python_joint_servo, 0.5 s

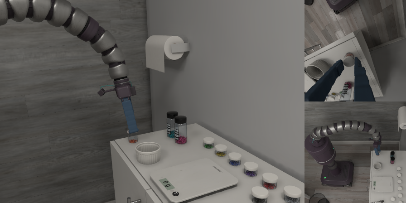R joints 10 25 -13 12 -7 17 36, 703 17 48, 12 -19 -97, 28 95 -15, 42. Torso joints 280. Camera 367 -1017 459, 37 89 -27, 92 -39 -5
arm.servo_j([0.167, 0.432, -0.229, 0.214, -0.122, 0.300, 0.629])
arm.gripper.move(0.042)
torso.move(0.280)

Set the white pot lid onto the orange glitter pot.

arm.servo_j([0.172, 0.434, -0.227, 0.217, -0.128, 0.295, 0.626])
arm.gripper.move(0.034)
